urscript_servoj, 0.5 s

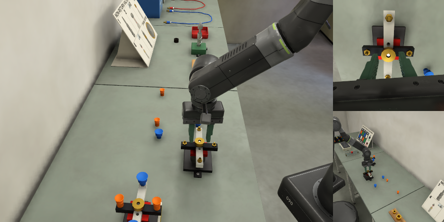R joints 33 31 101 0 48 73, 371 -282 954, 0 -1 -100, 96 -28 0, 40. Torso joints 480. Base. Camera 656 263 1522, -25 -75 -61, -95 31 0
servoj([0.5777, 0.5387, 1.7621, -0.0069, 0.8377, 1.2826])
rq_move(162)
set_torso([0.480])
set_base([0.000, 0.000, 0.0000])

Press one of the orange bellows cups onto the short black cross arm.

servoj([0.7281, 0.6079, 1.6035, -0.0816, 0.8496, 0.9986])
set_base([0.000, 0.000, 0.0001])
